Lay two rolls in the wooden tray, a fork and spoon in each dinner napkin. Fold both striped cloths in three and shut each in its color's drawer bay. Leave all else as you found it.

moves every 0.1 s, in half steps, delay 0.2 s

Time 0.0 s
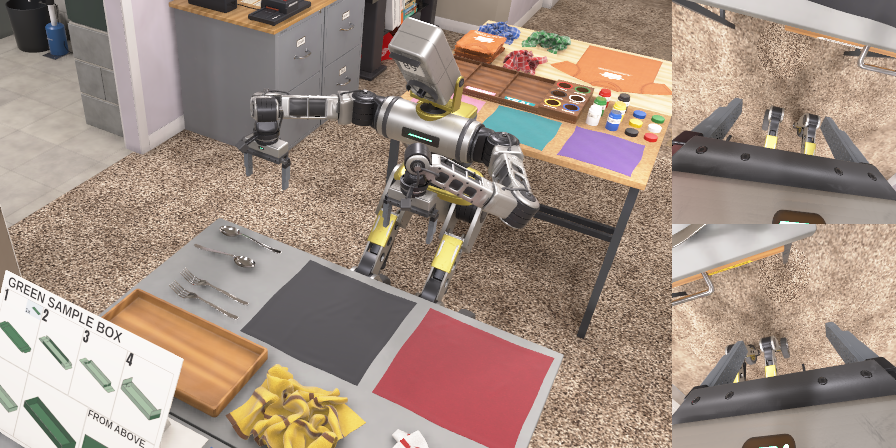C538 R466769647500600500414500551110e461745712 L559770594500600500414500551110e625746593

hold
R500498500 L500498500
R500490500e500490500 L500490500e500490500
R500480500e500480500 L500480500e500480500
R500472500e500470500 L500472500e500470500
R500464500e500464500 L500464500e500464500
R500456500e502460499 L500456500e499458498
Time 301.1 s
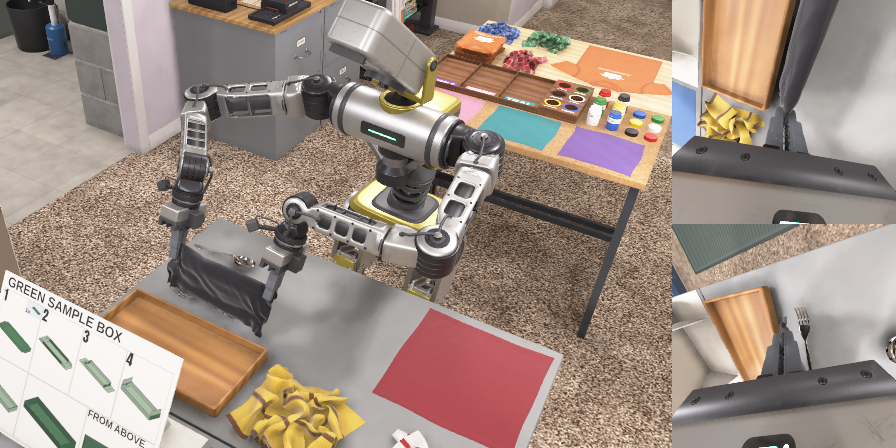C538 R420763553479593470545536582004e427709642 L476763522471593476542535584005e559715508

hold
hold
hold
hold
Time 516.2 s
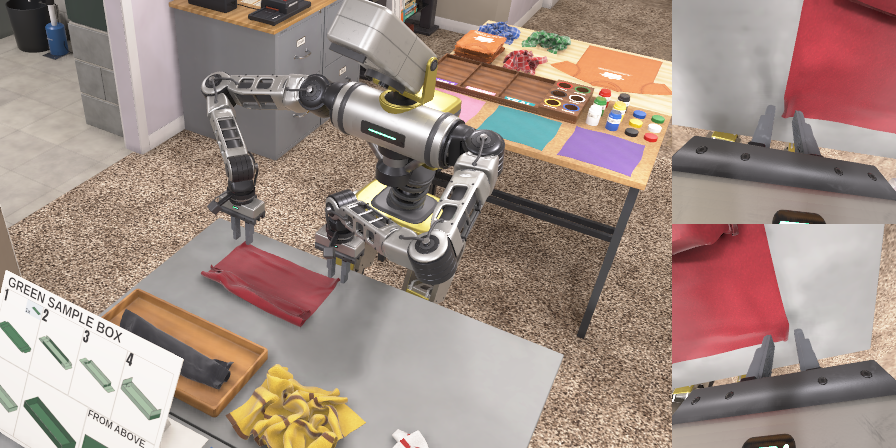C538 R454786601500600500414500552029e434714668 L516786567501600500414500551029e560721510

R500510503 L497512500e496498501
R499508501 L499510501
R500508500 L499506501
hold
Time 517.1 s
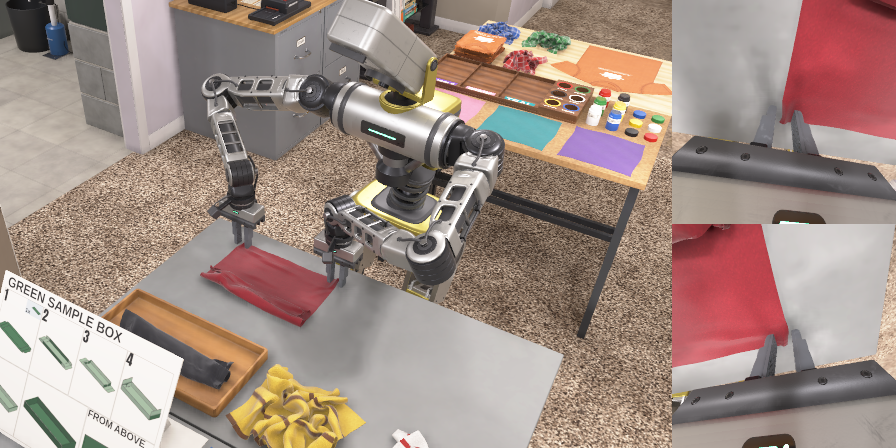C538 R454789601500600500414500552022e434715668 L515790567501600500414500551023e559722511

R500506500 L500506500
R499506501
L500506500500500500500
R500506500500500500496 L500504500500500500495
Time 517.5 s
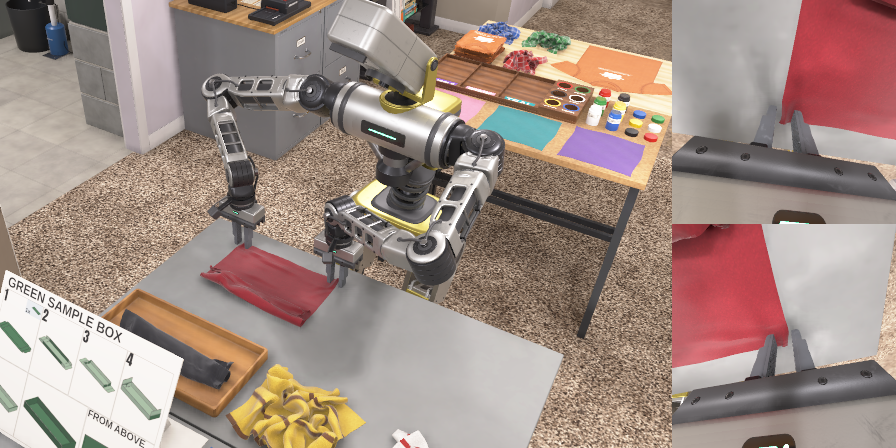C538 R454790601500600500414500552022e434715668 L515790567500600500414500551022e559722511

R500504500
hold
R499504501501500501497
L500506500
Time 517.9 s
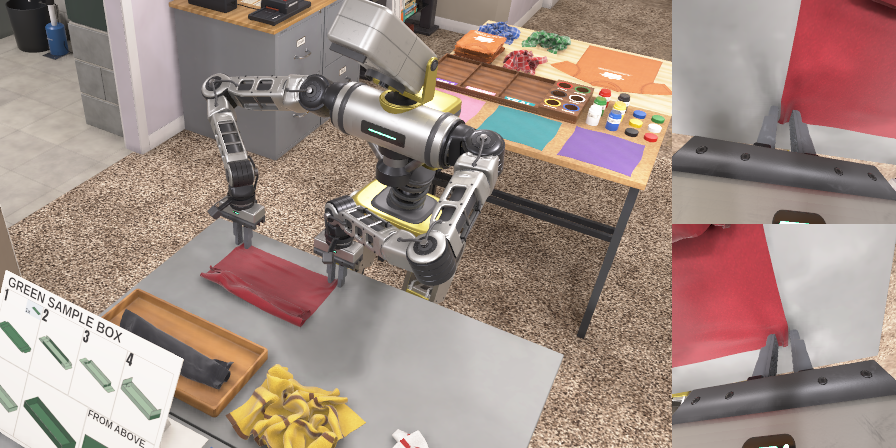C538 R455790601500600499414501552018e434715668 L515790567500600500414500551017e559722511

hold
R499506501501500501497 L501504499499500499496
L500504500
R499504501
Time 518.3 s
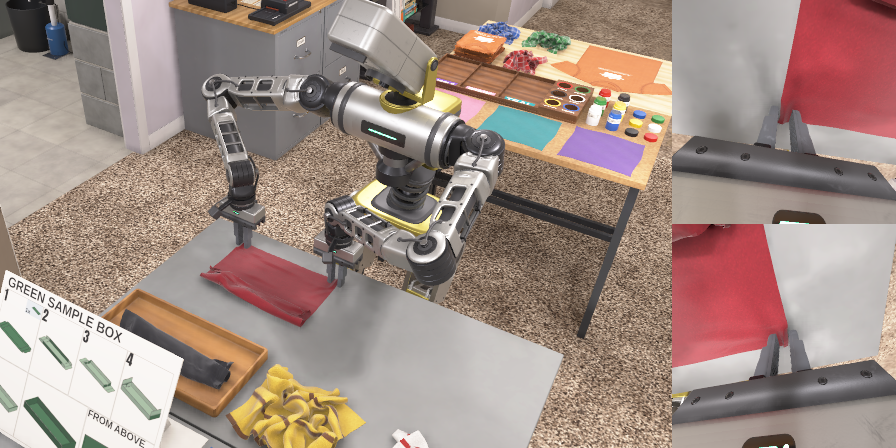C538 R455790601500600500414500551013e434715667 L515790567500600500414499551014e559722511

L501506499
hold
L501504499
R499504501500502500496 L501504499500500500495
hold
L501506499
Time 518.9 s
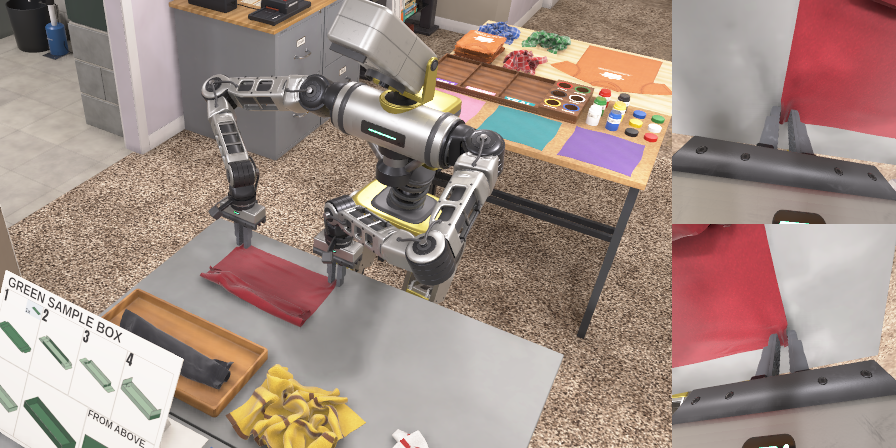C538 R455790601500600500414500551011e434715667 L515790567500600500414500551012e559722511

hold
R497506503503500500497 L501506499500500497497
L501504499
R497504503501500501505 L503506497499500499505
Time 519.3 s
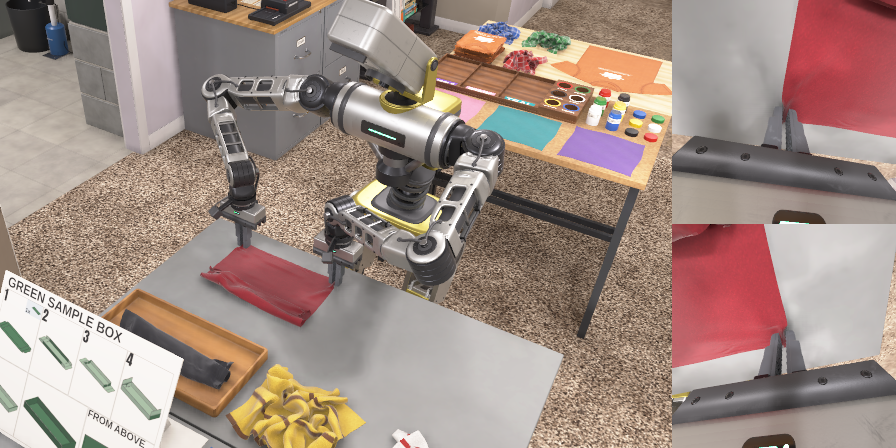C538 R455790601501600500414501552002e434715667 L515790567499600501414499552002e559722511

hold
R499506501501500501495 L503506500499500499495
hold
R499504501 L501504499
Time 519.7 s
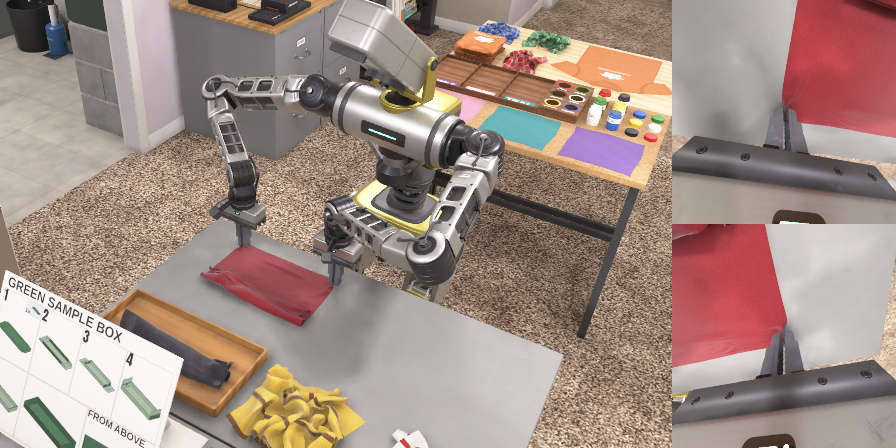C538 R455790601500600500414500552005e434715667 L515790567499600500414499552003e559722511

hold
L501506499
hold
hold
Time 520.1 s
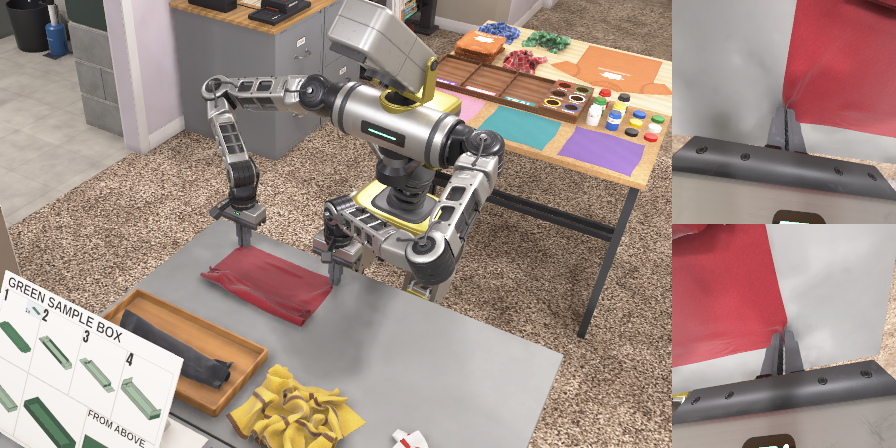C538 R455790601500600500414500551002e434716667 L514790567499600500414499552002e559722511

R497506503
hold
hold
R497504503
hold
L503504497
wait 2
R497494503 L503494497
R497482503 L504480496
R499466501 L502462493499498499500
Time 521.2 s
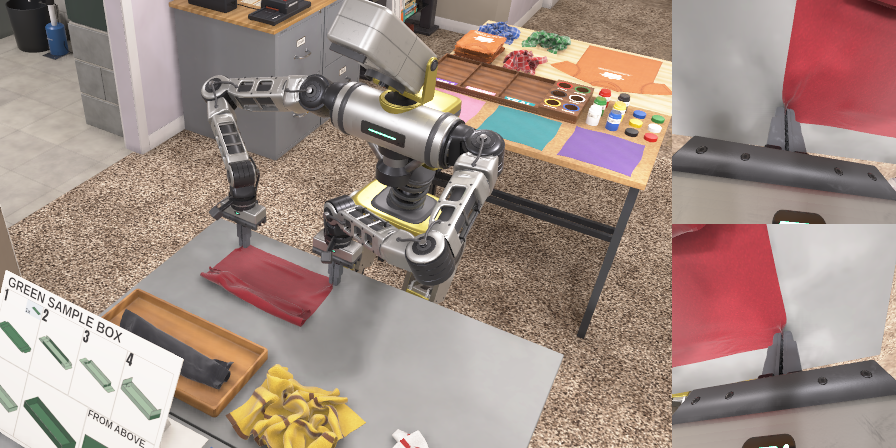C538 R455789601501600500414500551002e434715667 L514789567499600500414499552002e559722511

R497454500 L500452489
R490452493 L493452481
R484454483 L489454477500500497500
R479456475 L487458471
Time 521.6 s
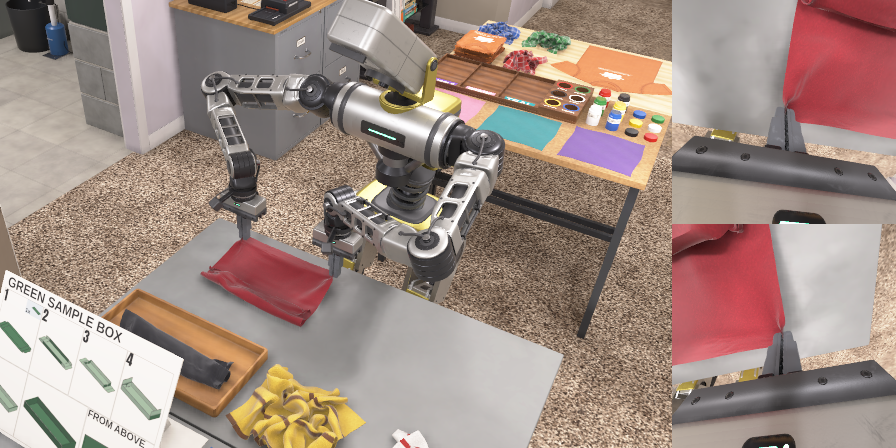C538 R455780600500600500414500551002e434712668 L514780565499600500414499551002e559717509

R477460470 L484460466
R475464468 L483464461
R474466467 L480468458
R476470465 L479472457
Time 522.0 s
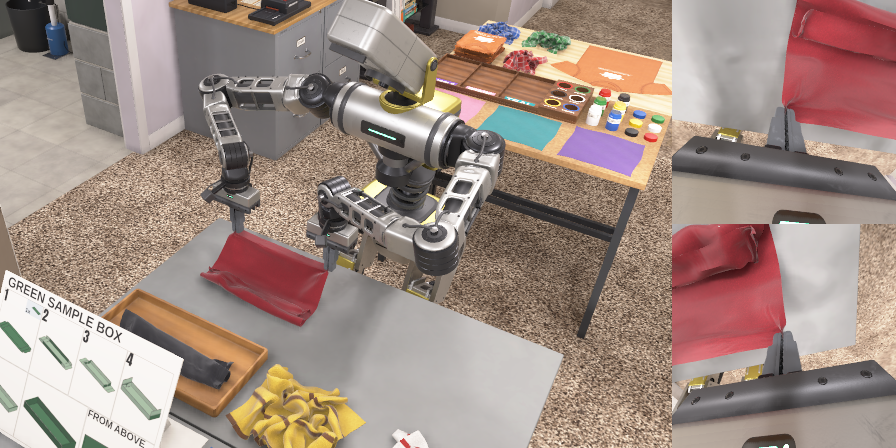C538 R451772593501600500414500551002e432714663 L510771558499600501414499551002e561712507

R474476464 L477476455e507478493
R471484461 L477484453e506480495
R470490460 L476490451e504486496
R470496457 L475496450
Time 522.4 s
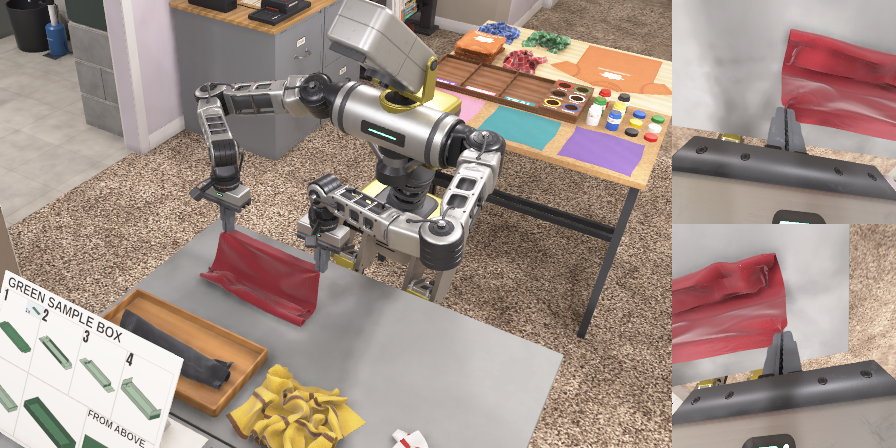C538 R446766585501600500414500552002e431716655 L504766549500600501414499551002e562708506

R469498455503500500500 L476498451500500497500
R467500457504500499500 L476500451503500497500
R467500457504502499500 L476502451504500496500
R469504458506502500500 L476506451504500496500
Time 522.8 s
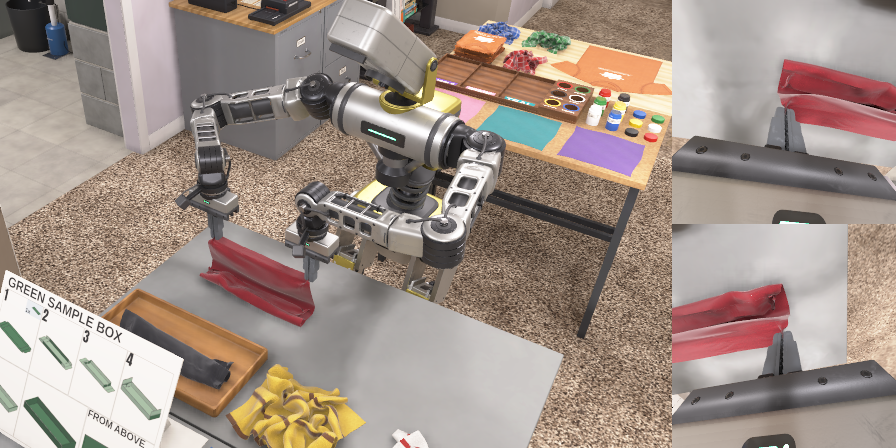C538 R440766575502600502414501551002e430720645 L498765539500600502414499551002e562707505

R470512460507500499500 L477510453504498496500
R471520461509500497500 L479520457506498495500
R473528465509500497500 L481528460507500493500
R478526474507500499500 L487526468506500495500
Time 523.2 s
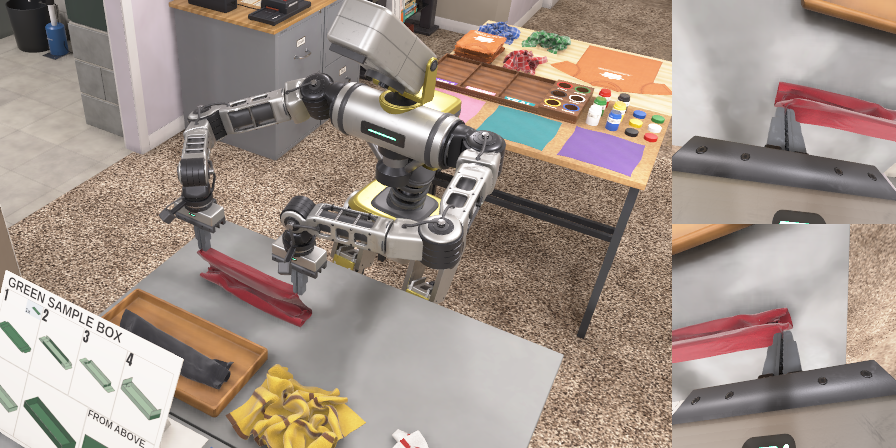C538 R435768566505600506414501552002e430722634 L493768530503600507414499551002e560709507

R485520484506500500500 L492520477504500496500
R489510494 L499512487
hold
R494500503501502501500
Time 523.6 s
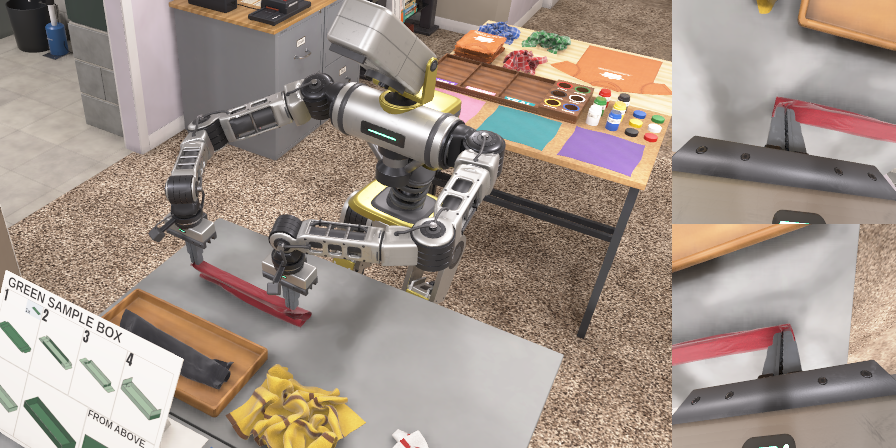C538 R432772561506599510414500551002e431724627 L490772526506599511414499551002e558711508

hold
hold
R494504500503500500500 L502504493500500497500
R492508497504500499500 L499510490502500496500
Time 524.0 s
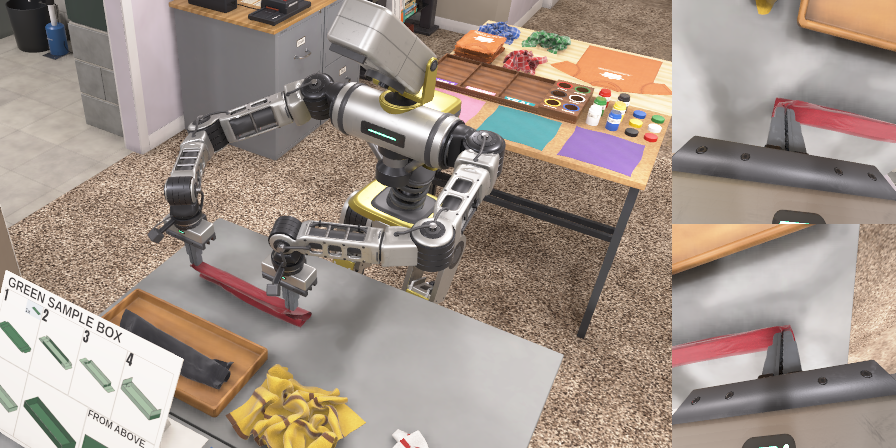C538 R432773561507599510414500552002e431724627 L490772526505599511414499551002e558711508

R490512493507500496500 L496516487506500495500
R489516491509502497500 L496518487506500495500
R489520491509500497500 L495520486506500495500
R492522491510500496500 L495522486507500493500
